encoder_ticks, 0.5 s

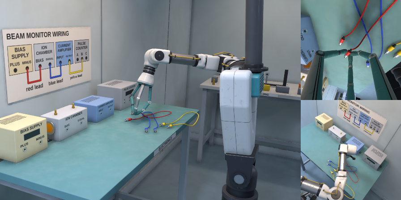R joints 86 72 -76 112 100 -78 -124, 569 -315 55, 12 34 -93, -95 30 -2, 5, tips 0 -20 198, 1 2 198, -6 1 200. Torso joints 281. Base. Camera -110 1046 525, 39 -88 -26, -91 -42 4
3031,2871,1188,3325,3188,1161,638,5,0,-20,198,1,2,198,-6,1,200,281,0,0,2048

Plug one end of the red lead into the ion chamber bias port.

3053,2813,1182,3417,3093,1192,983,23,0,-2,192,-22,-12,186,23,-13,185,280,0,0,2048
